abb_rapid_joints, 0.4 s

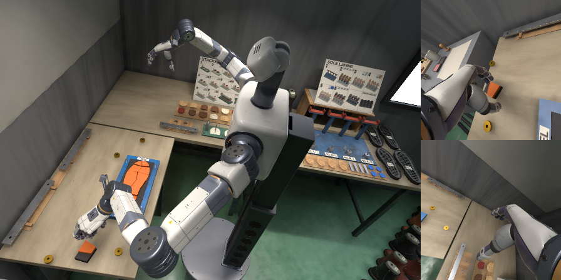R joints 72 62 -43 112 -112 94 -141, 538 -317 432, 0 0 -100, 100 0 0, 96, tips 15 -12 123, 21 106 124, 4 106 125, -13 107 122, -28 104 102. L joints 60 62 -90 104 29 -76 108, 522 387 87, 2 1 -100, -66 -75 -2, 60, tips 15 -9 124, 24 -84 125, 6 -85 125, -10 -40 66, -21 -39 59. Torso joints 814. Camera 127 777 1066, 6 -73 -68, -96 -24 16
T_ROB_R: MoveAbsJ [72.5,62.3,-43.2,112.2,-112.2,94.5,-140.9], vmax, fine, tool0;
T_ROB_R: g_MoveTo 96.0;
T_ROB_R: Set_thumb [15.0,-12.0,123.1];
T_ROB_R: Set_index [21.1,105.6,124.2];
T_ROB_R: Set_middle [4.0,106.2,125.3];
T_ROB_R: Set_ring [-12.5,106.7,121.6];
T_ROB_R: Set_little [-28.1,104.4,102.2];
T_ROB_L: MoveAbsJ [59.7,62.1,-89.8,104.4,29.4,-76.0,107.8], vmax, fine, tool0;
T_ROB_L: g_MoveTo 60.4;
T_ROB_L: Set_thumb [14.6,-9.1,124.2];
T_ROB_L: Set_index [23.6,-84.5,125.2];
T_ROB_L: Set_middle [6.5,-84.7,125.4];
T_ROB_L: Set_ring [-10.2,-40.0,66.2];
T_ROB_L: Set_little [-21.3,-39.3,59.3];
Set_torso [813.9];

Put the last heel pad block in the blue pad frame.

T_ROB_L: MoveAbsJ [58.5,58.4,-86.4,98.7,33.6,-85.9,118.0], vmax, fine, tool0;
T_ROB_L: g_MoveTo 60.7;
T_ROB_L: Set_thumb [14.7,-9.4,124.2];
T_ROB_L: Set_index [23.6,-84.2,125.2];
T_ROB_L: Set_middle [6.4,-84.3,125.4];
T_ROB_L: Set_ring [-10.3,-40.0,66.2];
T_ROB_L: Set_little [-20.8,-38.5,58.6];
